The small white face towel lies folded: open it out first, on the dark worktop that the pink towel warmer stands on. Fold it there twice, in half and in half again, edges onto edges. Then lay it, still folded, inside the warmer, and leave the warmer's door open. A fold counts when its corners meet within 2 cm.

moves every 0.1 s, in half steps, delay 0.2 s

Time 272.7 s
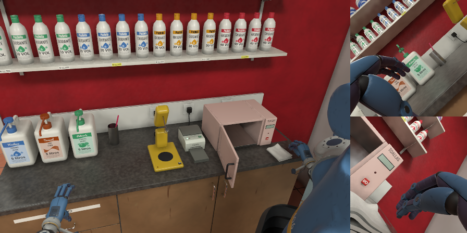C530 R684722556491547588496412547000t515537643i524546642m506546642r489546637e737606497 L394721446495565576504576436116t515527639i523389642m506389642r490388637e485714311

R500498496
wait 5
R499498497
hold
hold
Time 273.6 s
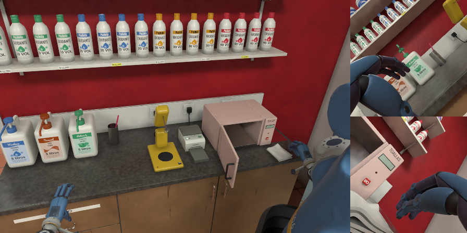C530 R684723556491547588496412547000t515536643i524546642m506546642r489546637e737607497 L394721446495565576504576436116t515527639i523389642m506389642r490388637e485714311

hold
R498496495
R490496492
R480498490498498499500
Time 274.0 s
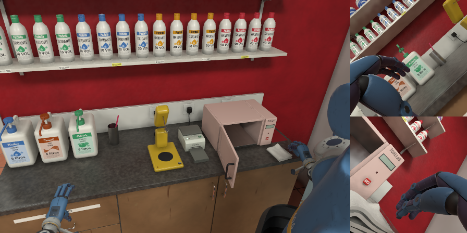C530 R683723556491547588496412547000t515536643i524546642m506546642r489546637e737607497 L394721446495565576504576436116t515527639i523389642m506389642r490388637e485714311

R475498488494498500500
R469498486494498500500
R467498485494498500500
R466500487494498500500
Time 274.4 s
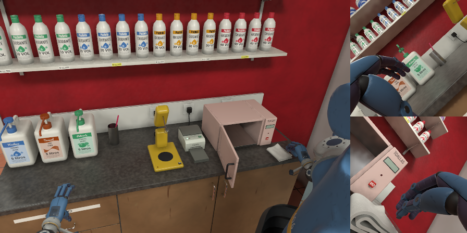C530 R678723553491550586495413550000t515536643i524546642m506546642r489546637e736607498 L394721446495565576504576436116t515527639i523389642m506389642r490388637e485714311

R467500485494498500500
R467500485494498498500
R465500486496498500500
R466500487496498500500
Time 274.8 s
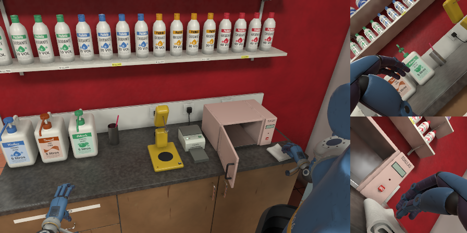C530 R671724551490554584493416554000t515536643i524546642m506546642r489546637e735608500 L394721446495565576504576436116t515527639i523389642m506389642r490388637e485714311

R471500487496498500500
R478498489496500499500
R486496492496500499500
R493496495
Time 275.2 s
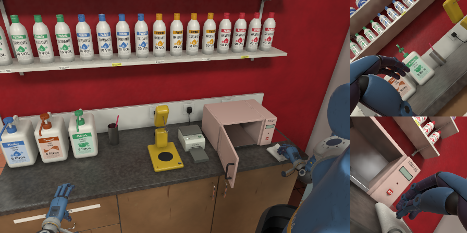C530 R665725549490557582493418556000t515536643i524546642m506546642r489546637e733610502 L394721446495565576504576436116t515527639i523389642m506389642r490388637e485714311

hold
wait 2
R501498498
R501500498
R501504498
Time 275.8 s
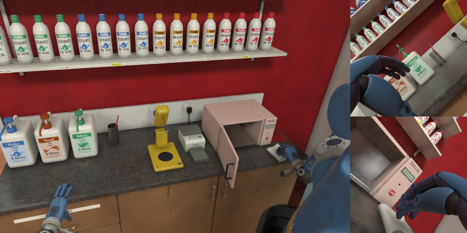C530 R664725548490558581492418557000t515536643i524546642m506546642r489546637e733610502 L394721446495565576504576436116t515527639i523389642m506389642r490388637e485714311

R501506496
R501506496
R503504499
R506500500t501506500i499497499m500498499r500496500
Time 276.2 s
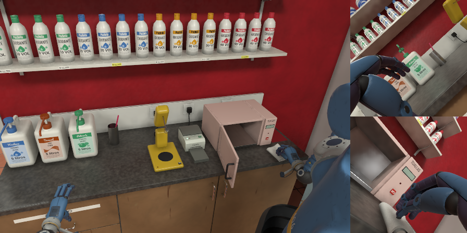C530 R664727548490558581492418557000t515536643i524546642m506546642r489546637e732611503 L394721446495565576504576436116t515527639i523389642m506389642r490388637e485714311

R509498499t501510499i498495498m500497498 Le496496499
R509496499t501511499i498494498
R509496499
R509496499
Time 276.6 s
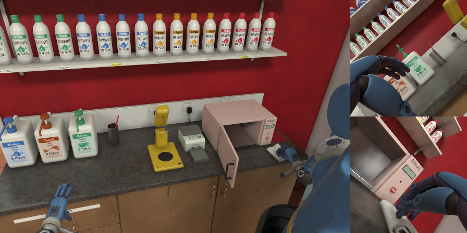C530 R665728549490558581492418557000t515537644i523546642m506546642r489542637e732611503 L394721446495565576504576436116t515527639i523389642m506389642r490388637e484713310

R509496499
R506496500
hold
hold
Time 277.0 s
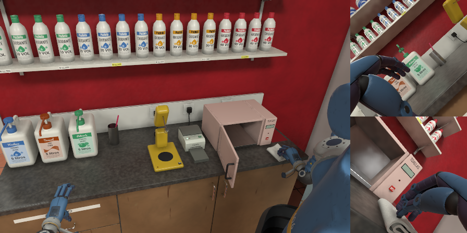C530 R667728549490558581492418557000t515538644i523546643m506546642r489542637e733610502 L394721446495565576504576436116t515527639i523389642m506389642r490388637e484713310

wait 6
R501498496
R501502496
R503502497
R504500500
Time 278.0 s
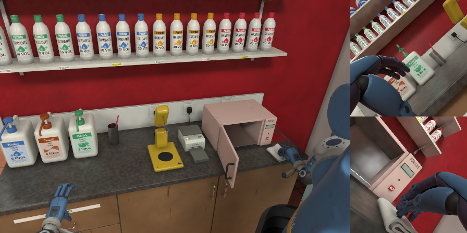C530 R667728549490558581492418557000t515538644i523546643m506546642r489542637e732610503 L394721446495565576504576436116t515527639i523389642m506389642r490388637e484713310

R507498498t501510499
R507496498
R507496498
R507496498i498494497
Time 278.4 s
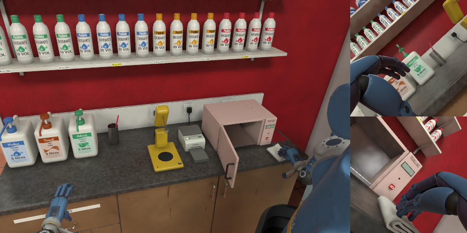C530 R668729549490558581492418557000t515538644i523546643m506546642r489542637e732610503 L394721446495565576504576436116t515527639i523389642m506389642r490388637e484713310

R507498498
R506496500
R504496500
Ri499494497
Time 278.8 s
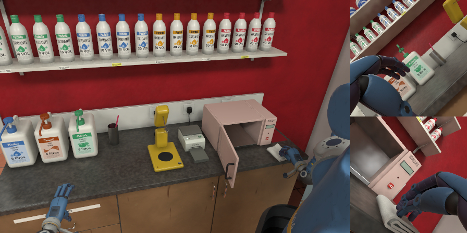C530 R669729550490558581492418557000t514538644i523546642m506546642r489542637e733610503 L394721446495565576504576436116t515527639i523389642m506389642r490388637e484713310

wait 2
R500494496t501508499i499496498m500498499r500502500
R499490497t501498500i500504499m500505499r500509501
R499482497t500488501i500512500m500513501r500517501
R497478497t500484501i500514500m500513501r500513500
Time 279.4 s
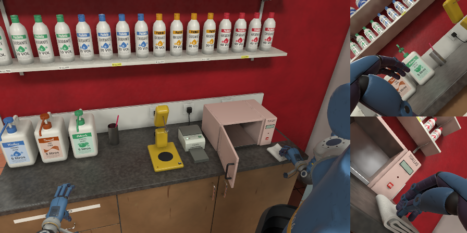C530 R669729550490558581492418557000t514538643i523546642m506546642r489543637e733609502 L394721446495565576504576436116t515527639i523389642m506389642r490388637e484713310

R489478496m500510501r500510499
R481480495r500505499
R472482494r500504500e503506499
R468486494
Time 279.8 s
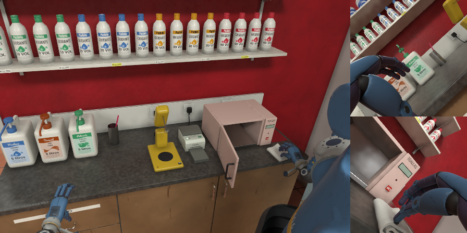C530 R668725549490558581492418557022t515523644i523560642m506560643r489559637e734608500 L394721445495565576504576436116t515527639i523389642m506389642r490388637e484713310

R472494495
R478502496
R487508495
R495512496
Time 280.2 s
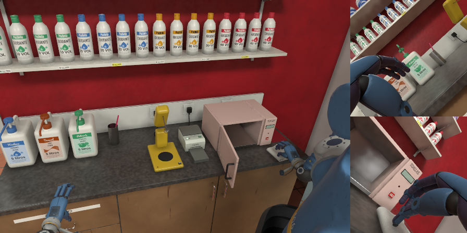C530 R662724549490558581492418557024t515522644i523561642m506561643r489562637e733610502 L394721446495565576504576436116t515527639i523389642m506389642r490388637e484713310

R499510497
R501504498
hold
hold
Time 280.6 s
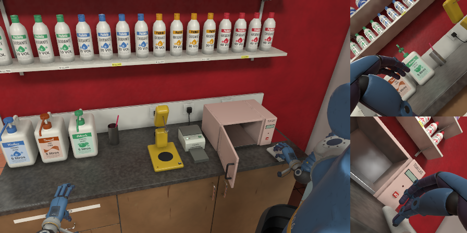C530 R660726549490558581492418557024t515522644i523561642m506561643r489562637e731612504 L394721446495565576504576436116t515527639i523389642m506389642r490388637e485713310

R501498496
R503498497
R507500498
R511500500
R511500500
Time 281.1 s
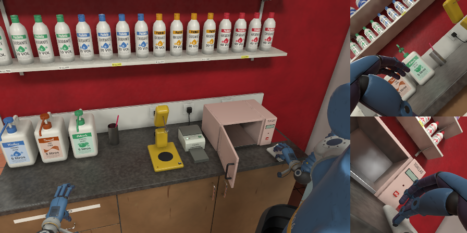C530 R661727548490558581492418557024t515522644i523561642m506561643r489562637e731612504 L394721446495565576504576436116t515527639i523389642m506389642r490388637e485713310

R511498500
R509496499
R508494501
R508492501
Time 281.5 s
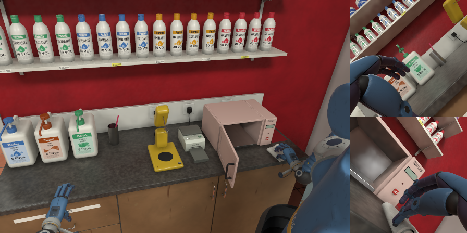C530 R663728549490558581492418557024t515522644i523561642m506561643r489562637e732611504 L394721446495565576504576436116t515527639i523389642m506389642r490388637e485713310

R509492499
R509494499
R507494498
R504494500
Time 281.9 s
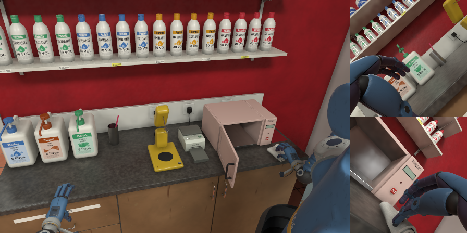C530 R664727549490558581492418557024t515522644i523561642m506561643r489562637e733610503 L394721446495565576504576436116t515527639i523389642m506389642r490388637e485713310

R503494499
R503496499
hold
hold
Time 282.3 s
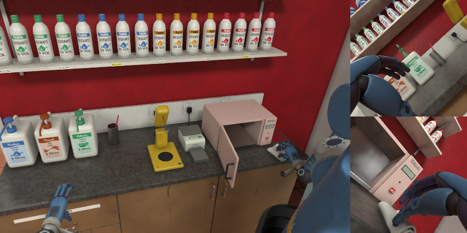C530 R665727550490558581492418557024t515522644i523561642m506561643r489562637e733610502 L394721446495565576504576436116t515527639i523389642m506389642r490388637e485713310

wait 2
R501492496
R501488496
R501482498
R503478499
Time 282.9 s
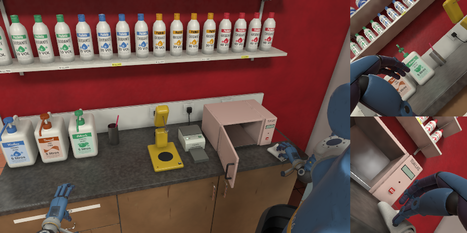C530 R665726550490558581492418557024t515522644i523561642m506561643r489562637e733610502 L394721446495565576504576436116t515527639i523389642m506389642r490388637e485713310

R510474506
R516474513
R525476518
R527480524
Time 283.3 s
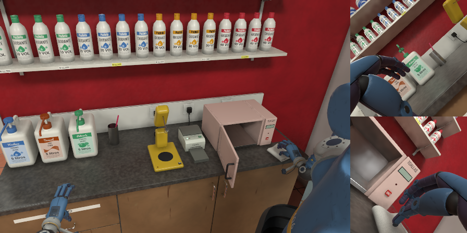C530 R667722552490558581492418557024t515522644i523561642m506561643r489562637e737605498 L394721446495565576504576436116t515527639i523389642m506389642r490388637e485713310

R528488526
R527496525
R526500527
R525500525
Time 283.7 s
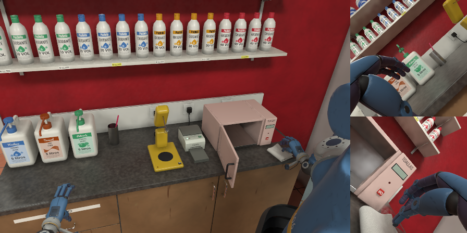C530 R673720557490558581492418557024t515522644i523561642m506561643r489562637e739602494 L394721446495565576504576436116t515527639i523389642m506389642r490388637e484713310

R519498518
R513498510
hold
R503496499
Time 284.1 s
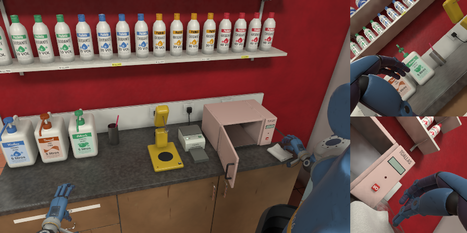C530 R677721562490558581492418557024t515522644i523561642m506561643r489562637e739601493 L394721446495565576504576436116t515527639i523389642m506389642r490388637e484713310

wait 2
R500498500
R499502502
R499508504
R497514503
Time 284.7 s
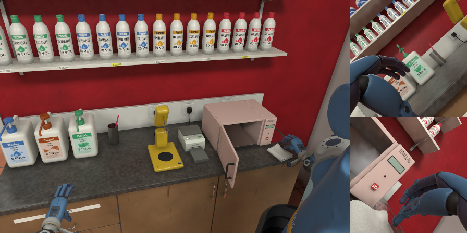C530 R677721562490558581492418557024t515522644i523561642m506561643r489562637e739602494 L394721446495565576504576436116t515527639i523389642m506389642r490388637e484713310

R497512503
R498508499
R501506498
R501506496
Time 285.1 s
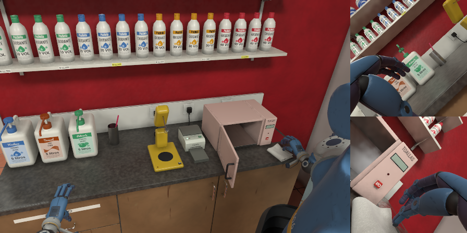C530 R676724564490558581492418557024t515522644i523561642m506561643r489562637e737604496 L394721446495565576504576436116t515527639i523389642m506389642r490388637e484713310

R503504497
hold
R501498498
hold
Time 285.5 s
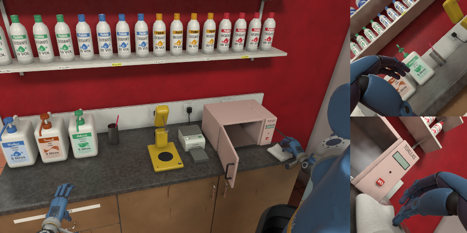C530 R676726563490558581492418557024t515522644i523561642m506561643r489562637e736605498 L394721446495565576504576436116t515527639i523389642m506389642r490388637e485713310

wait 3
R499498497
hold
R501500498
hold
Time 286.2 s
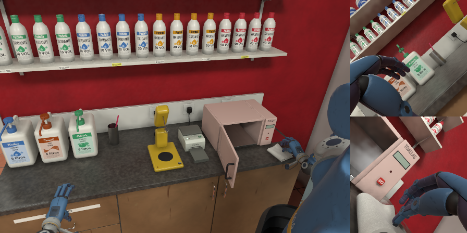C530 R676726563490558581492418557024t515522644i523561642m506561643r489562637e736605498 L394721446495565576504576436116t515527639i523389642m506389642r490388637e485713310

R501498496
hold
hold
hold
hold
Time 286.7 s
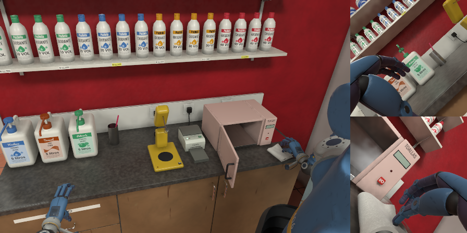C530 R676727563490558581492418557024t515522644i523561642m506561643r489562637e736606498 L394721446495565576504576436116t515527639i523389642m506389642r490388637e484713310

R501498496
R501498492
R502498490
R502498488
R505496487
R506496485e503504497
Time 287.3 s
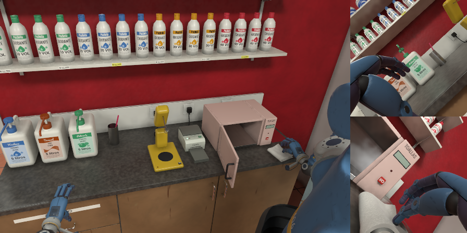C530 R676727562490558581492418557023t515523644i523561642m506561643r489562637e736606498 L394721446495565576504576436116t515527639i523389642m506389642r490388637e484713310

R505496487t501499500
R502496490t501498500
R500496494
hold
